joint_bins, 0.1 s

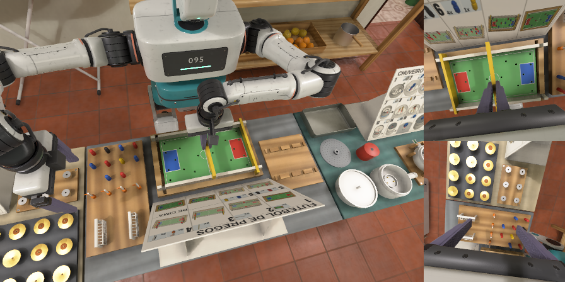R joints 125 64 -104 92 -74 107 -61, 437 -391 158, 0 0 -100, -100 0 0, 128. L joints 107 13 -89 103 107 -92 90, 362 -4 85, 0 1 -100, 1 -100 -1, 9. Torso joints 256. Base. Camera 672 -116 747, -43 18 -89, 23 97 8

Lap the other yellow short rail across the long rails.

128 128 128 128 128 128 128 255 127 115 128 116 127 128 129 0 128 128 128 128
